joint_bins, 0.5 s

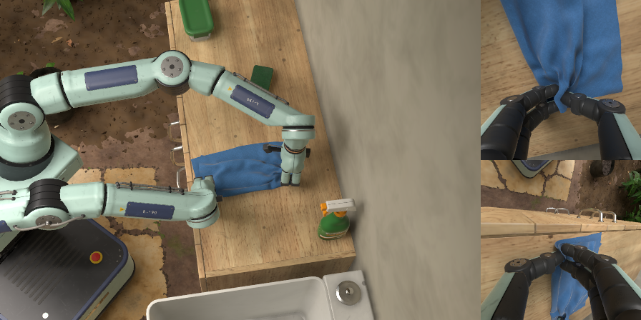R joints -48 93 -25 35 -113 -80 95, 521 403 848, -28 41 -87, -64 59 49, 0, tips 0 -6 173, 15 9 176, -15 8 176. L joints 51 70 62 48 -107 99 -95, 671 607 841, 0 0 -100, -54 84 0, 0, tips 0 11 169, 15 -11 173, -15 -9 172. Torso joints 532. Camera 1002 -119 2509, -25 36 -90, 81 59 1

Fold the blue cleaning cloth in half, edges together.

128 128 128 127 128 128 128 0 128 128 128 128 128 128 128 128 128 125 129 127 127 128 128 129 3 128 134 133 128 124 131 128 124 132 128
